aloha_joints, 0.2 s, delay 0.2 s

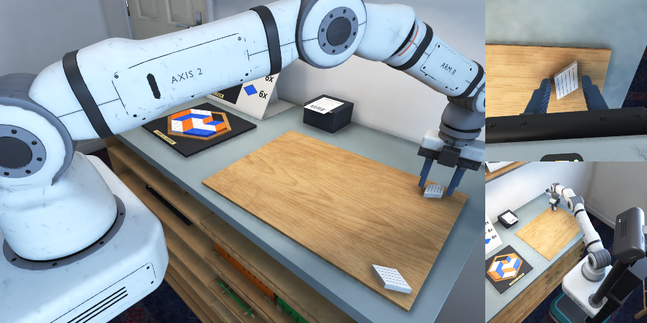R joints 25 71 46 0 63 -36, 729 -308 33, 0 0 -100, 20 -98 0, 45. Torso joints 530. Base. Camera 36 -431 466, 55 63 -54, 74 -67 -2
[0.431, 1.245, 0.804, -0.002, 1.096, -0.636, 0.41, 0.530, 0.000, 0.000, 0.000]

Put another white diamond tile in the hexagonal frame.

[0.431, 1.252, 0.798, -0.002, 1.095, -0.636, 0.41, 0.530, 0.000, 0.000, 0.000]
